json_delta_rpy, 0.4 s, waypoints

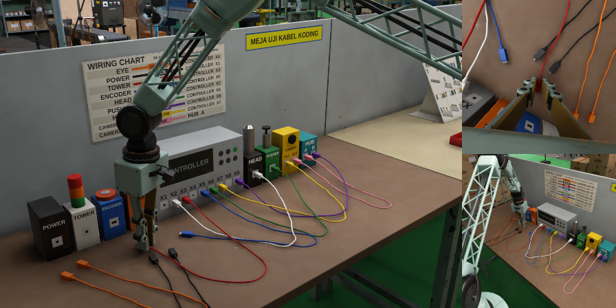R 589 -744 881, 2 -5 -100, 91 42 0, 15. Base. Camera 1041 232 1540, -56 -74 -37, -79 61 -2

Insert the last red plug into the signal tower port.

{"arm": {"position": {"x": 34.3, "y": -14.6, "z": 56.5}, "rotation": {"roll": 0.2, "pitch": 0.0, "yaw": -9.6}, "grip": 0.00}}
